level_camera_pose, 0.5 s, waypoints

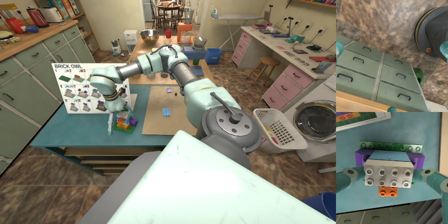R -249 489 370, -1 100 0, 75 1 -66, 115, tips 0 -48 145, 32 19 146, -96 56 128. L -521 340 -226, 0 100 0, 59 0 81, 142, tips 0 82 147, 71 -41 147, -71 -41 147. Base. Head -54 50. Camera 1434, 0 77 64, 100 0 0
R438622343499600500575501434115t500500500i500500500m500500500 L370585193500600500559500581142t500500500i500500500m500500500 B500500500 E500500

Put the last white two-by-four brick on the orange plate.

R438622343499600500575501434142t500469503i539522501m525485519
